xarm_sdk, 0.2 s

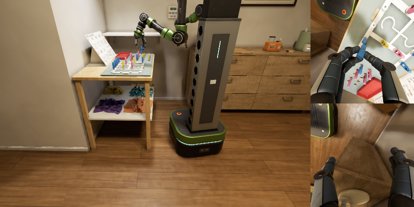R 617 0 868, 2 -6 -100, 94 35 0, 126, tips 0 -75 146, 12 74 147, -12 74 147. L 248 501 918, 2 -12 -99, -26 96 -13, 0, tips 0 9 145, 12 -12 148, -12 -4 145. Base. Camera -1268 636 1188, 87 -15 -48, -17 -99 0
right.set_servo_cartesian([617.4, 0.0, 867.5, -179.9, 3.7, 110.4])
right.set_gripper_position(850)
right.move_thumb(0.0, -74.9, 145.6)
right.move_index(11.5, 73.6, 146.7)
right.move_middle(-11.5, 73.6, 146.7)
left.set_servo_cartesian([248.0, 501.3, 918.5, -172.8, -0.7, -165.0])
left.set_gripper_position(0)
left.move_thumb(0.0, 8.9, 144.9)
left.move_index(11.5, -12.4, 147.7)
left.move_middle(-11.5, -3.9, 144.6)
base.move(0.0, 0.0, 0.0)

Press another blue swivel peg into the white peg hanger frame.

right.set_servo_cartesian([617.6, 0.3, 867.5, -179.9, 3.8, 110.4])
left.set_servo_cartesian([192.9, 509.5, 896.4, -172.9, -1.6, -164.1])
left.move_thumb(0.0, -4.7, 138.9)
left.move_index(11.5, 5.1, 140.2)
left.move_middle(-11.5, 0.1, 142.7)
base.move(-0.1, 0.0, 0.0)
